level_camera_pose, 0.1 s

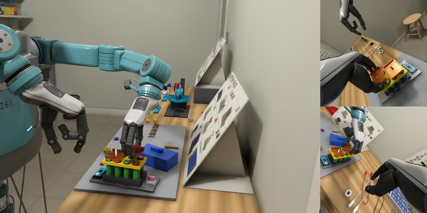R -181 244 528, 0 100 0, 100 0 9, 12, tips 15 28 125, 15 66 125, 6 44 74. L -63 325 705, -4 100 1, 30 1 96, 44, tips 15 -16 125, 23 -75 125, 6 -75 125. Camera 442, 1 28 96, 100 -2 0
R455561382500600500600500509012t500500500i500500500m500500500 L484581426496600501530501596044t500500500i500500500m500500500

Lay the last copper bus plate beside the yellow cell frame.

L484583426496600501530501596030t500493499i500503499m500503500
